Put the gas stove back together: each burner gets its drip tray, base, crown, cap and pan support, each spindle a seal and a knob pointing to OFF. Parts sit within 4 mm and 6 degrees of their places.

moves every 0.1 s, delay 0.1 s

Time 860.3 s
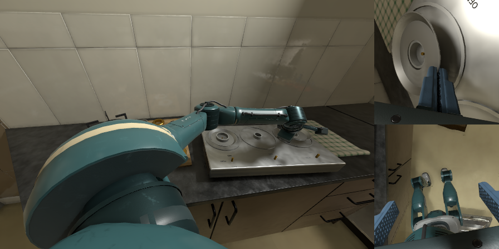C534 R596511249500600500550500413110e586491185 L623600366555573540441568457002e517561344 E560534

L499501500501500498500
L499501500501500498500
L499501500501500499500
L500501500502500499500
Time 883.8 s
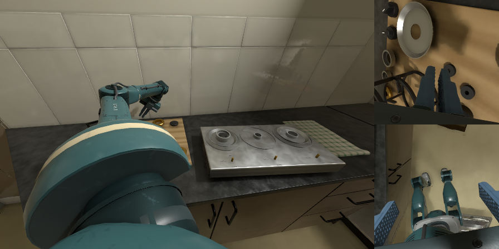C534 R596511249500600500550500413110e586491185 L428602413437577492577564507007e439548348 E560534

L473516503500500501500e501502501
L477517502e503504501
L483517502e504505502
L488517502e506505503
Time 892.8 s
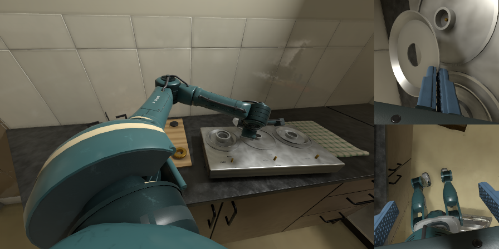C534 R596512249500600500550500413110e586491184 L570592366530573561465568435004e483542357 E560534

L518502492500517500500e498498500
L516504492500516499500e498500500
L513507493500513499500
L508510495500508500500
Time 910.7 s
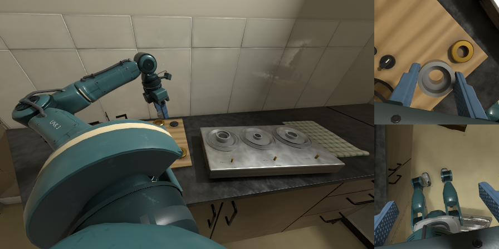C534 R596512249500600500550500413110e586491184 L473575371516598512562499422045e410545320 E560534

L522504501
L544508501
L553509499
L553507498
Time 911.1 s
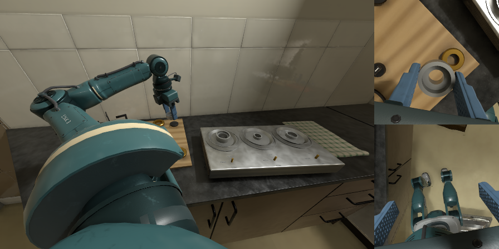C534 R596512249500600500550500413110e586491184 L485578371515598511563500422045e414545326 E560534

L552507498
L552508499
L553508500
L552507501
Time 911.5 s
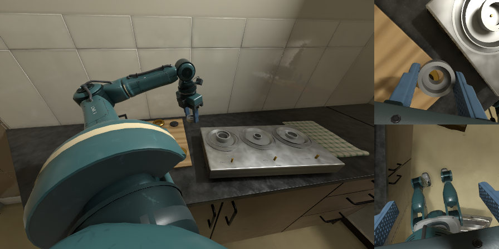C534 R596512249500600500550500413110e586491184 L508581371515598511563499422045e429545341 E560534

L552506500
L552506499
L551507500e546505518
L551508501e546503514
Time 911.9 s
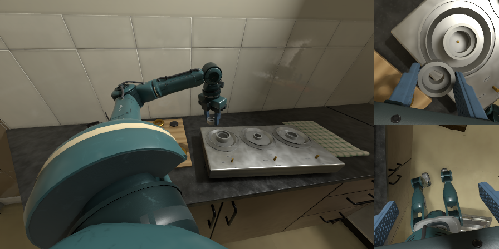C534 R596512249500600500550500413110e586491184 L528584371515598511562499422045e449548353 E560534

L552508501
L552508501
L551507502
L551507502
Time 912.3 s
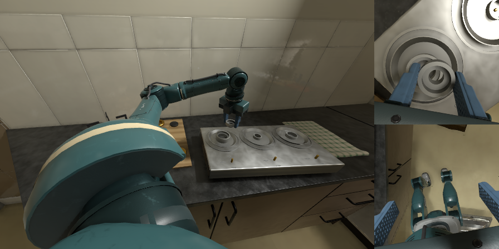C534 R596512249500600500550500413110e586491184 L553588371515598511562499422045e471550357 E560534

L553507501
L554509500e552500492
L549511501e547500489
L541511503e540501488
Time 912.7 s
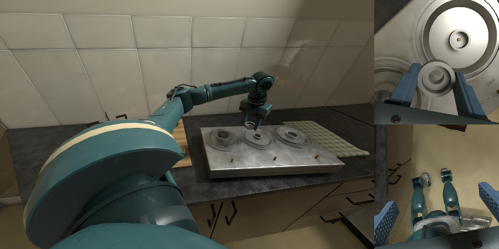C534 R596512250500600500550500413110e586491184 L576591371515598511562500422045e494551355 E560534

L531514505e530501489
L521516506e520505491
L511515505e510506495
L504513502
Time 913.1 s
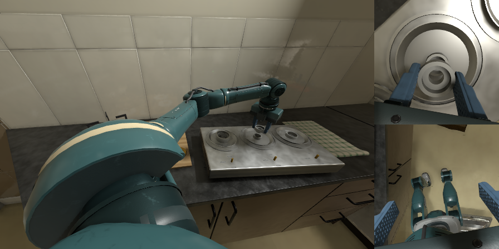C534 R596512249500600500550500413110e586491184 L589598373515598511562499422045e508552350 E560534

L501509501
L500505501
L499504500
L499503500
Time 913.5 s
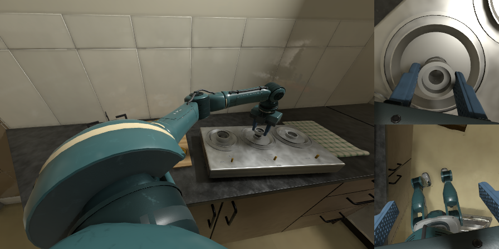C534 R596512249500600500550500413110e586491184 L589601373515598512562499422045e509554350 E560534

hold
L500500501
hold
hold
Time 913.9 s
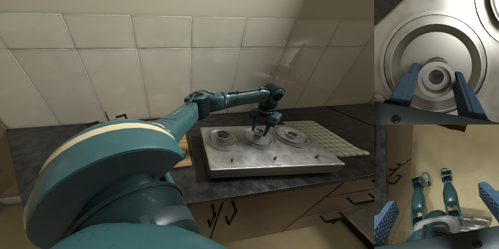C534 R596512249500600500550500413110e586491184 L589602373515598512562499422045e509554350 E560534

hold
L501501500
L502503500
L502504500
L501503500
L500503499
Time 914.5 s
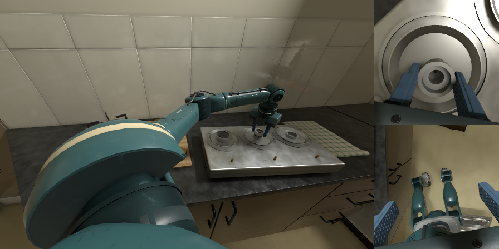C534 R596512249500600500550500413110e586491184 L590603373515598512562499422045e510555350 E560534

L500504499
L500503499
L500503500
L500503500
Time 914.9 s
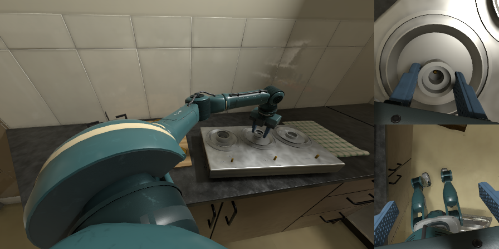C534 R596512249500600500550500413110e586491184 L590604373515598512562500422045e510555349 E560534

L500504499
L500504499
L500503499
L500502499
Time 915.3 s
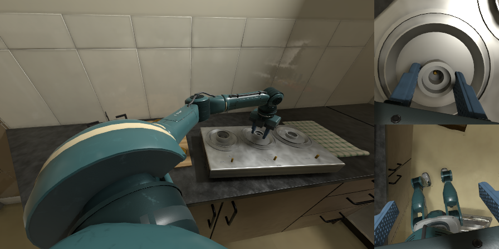C534 R596512249500600500550500413110e586491184 L590606373515598512562500422045e509556349 E560534

hold
L500500500
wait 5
L500500500500500500540
L500500499500500500540
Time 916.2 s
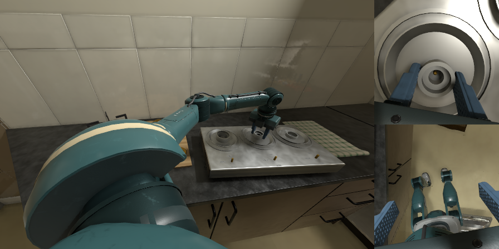C534 R596512249500600500550500413110e586491184 L590606373515598512562499422045e509556350 E560534

L500500499500500500540
L500500500500500500535
hold
hold
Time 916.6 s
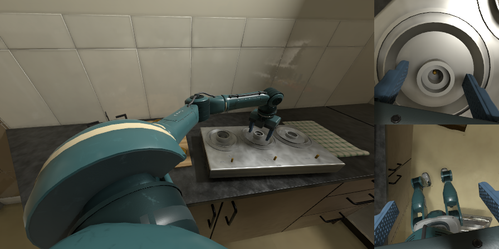C534 R596512249500600500550500413110e586491184 L590606373515598512562499422079e509556350 E560534

hold
hold
hold
L500497500
L500492500
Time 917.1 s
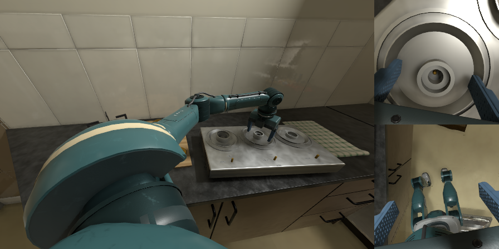C534 R596512249500600500550500413110e586491184 L590606373516598512562499422091e509556350 E560534

L499484501
L496478503500499500500
L484476507500497500500
L470478512500495500500
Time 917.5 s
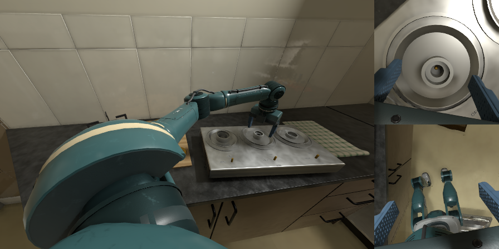C534 R596512249500600500550500413110e586491184 L588598374516598512563499422091e509554350 E560534

L460483516499492500500
L456489517499491500500
L453496518500491501500
L453502519500490501500
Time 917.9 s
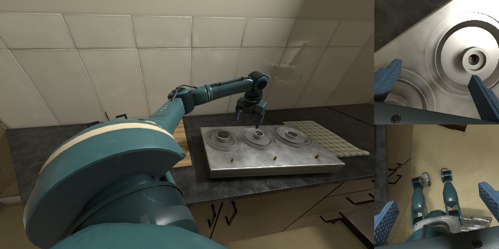C534 R596512249500600500550500413110e586491184 L571592380514598513572499430091e495552355 E560534

L451504519499490500500e457498505
L449503519499490500500
L450502519500490500500
L452502518500490500500
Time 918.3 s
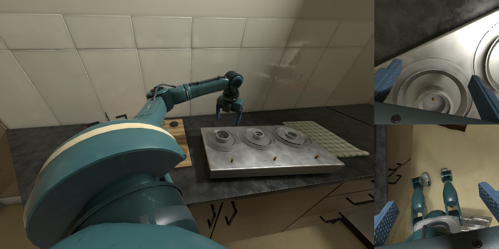C534 R596512249500600500550500413110e586491184 L549593389512598515582499442091e476552357 E560534

L453503518499490501500
L453504519499490501500
L453507520500490500500
L452508521500490500500
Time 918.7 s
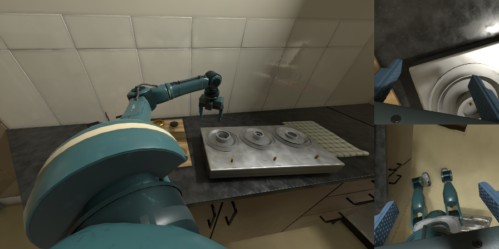C534 R596512249500600500550500413110e586491184 L528595397509598516589499455091e460551356 E560534

L451507520500490501500
L451506518500490500500
L451504517499490500500
L450502517499490500500
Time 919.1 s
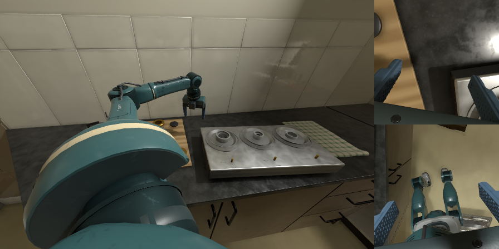C534 R596512249500600500550500413110e586491184 L507598405507598517595498469091e446549351 E560534

L451502518500490500500
L452504518500490501500
L453505518500490501500e487499492
L454503519500490500500e489501494
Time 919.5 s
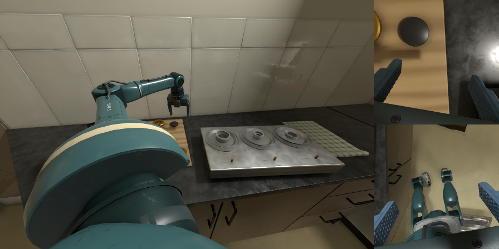C534 R596512249500600500550500413110e586491184 L486599413504598517599499484091e437546347 E560534

L453504519500490500500
L453506518500490500500
L458511516500492501500
L466516513500495501500
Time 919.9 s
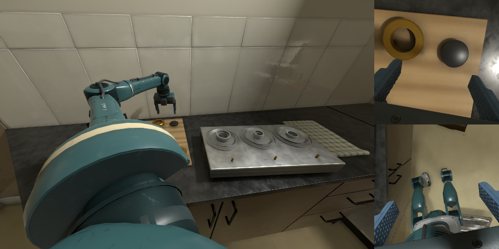C534 R596511250500600500550500413110e586491185 L466601421502598517600498499091e433545344 E560534

L472522511500497500500
L475525510500498500500
L481524508
L487521506501499500500
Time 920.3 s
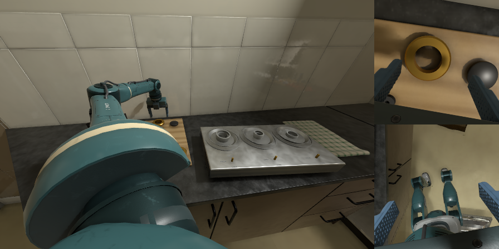C534 R596511249500600500550500413110e586491185 L453610425501599517600499503091e434545345 E560534

L493517504
L498512501
L501507499
L501504499
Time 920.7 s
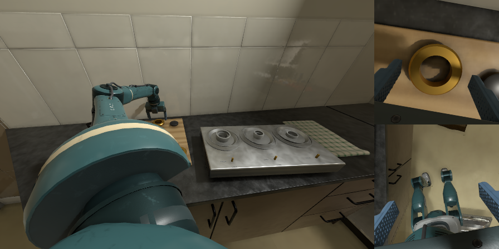C534 R596511249500600500550500413110e586491185 L451617427501598518600499504091e436546346 E560534

hold
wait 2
L500501499
L500502500
L500503500
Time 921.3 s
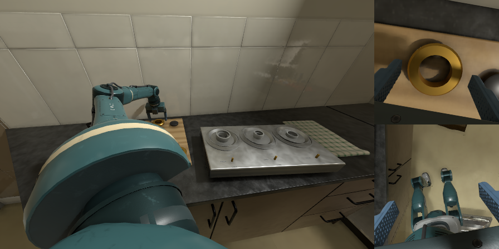C534 R596511249500600500550500413110e586491185 L451618426501598518600499504091e436546346 E560534

L501505500
L500505500
L500505501
L500505501
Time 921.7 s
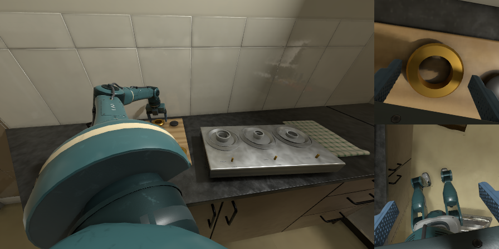C534 R596511249500600500550500413110e586491185 L451620426501598518600499504091e436547346 E560534

L501506500
L500506500
L500506500
L500505500
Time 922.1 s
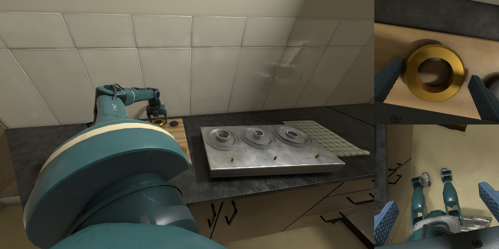C534 R596511249500600500550500413110e586491185 L451622426501598518600499504091e437547347 E560534

L501504499
hold
hold
hold
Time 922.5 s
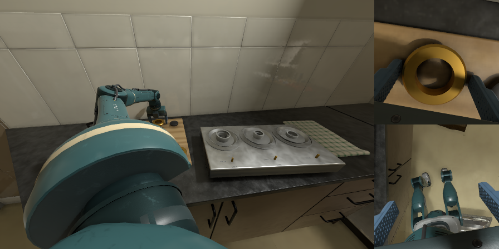C534 R596511249500600500550500413110e586491185 L451624426501598518600499504091e437548347 E560534

L500500500500500500460
L500500500500500500460
L500500500500500500460
L500500500500500500460
L500500500500500500490
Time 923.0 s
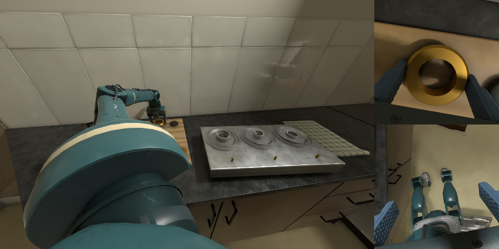C534 R596511249500600500550500413110e586491185 L451624426501598518600499504078e437548347 E560534

L500500500500500500490
L500500500500500500490
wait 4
L499496501
L499491501
L500483500
L504476498500501500500
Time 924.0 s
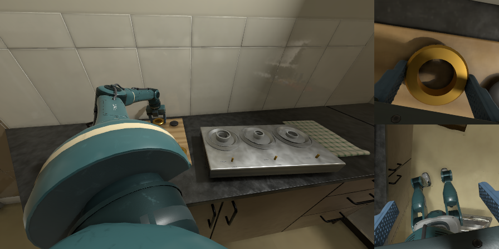C534 R596511249500600500550500413110e586491184 L451622426500598517600499504077e437547347 E560534

L510471494500502500500
L518468490500503500500
L522465486500504500500
L524463485500504500500
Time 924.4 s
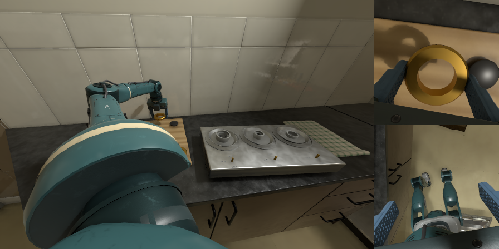C534 R596511249500600500550500413110e586491185 L457609423501598518600499500077e433545344 E560534

Re501500500 L525464484500505500500e494500496
L527468483499505500500
L531475481499506500500
L536483479500508500500
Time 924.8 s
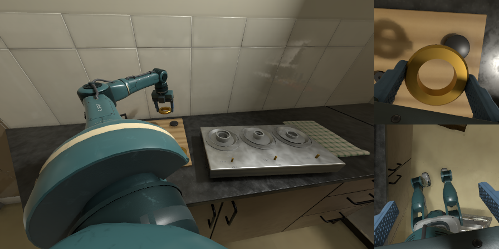C534 R596511249500600500550500413110e586491185 L468594416502598517600499493077e430544342 E560534

L541490476500509499500
L544495474500509499500
L545498474500509500500
L546498474499510500500
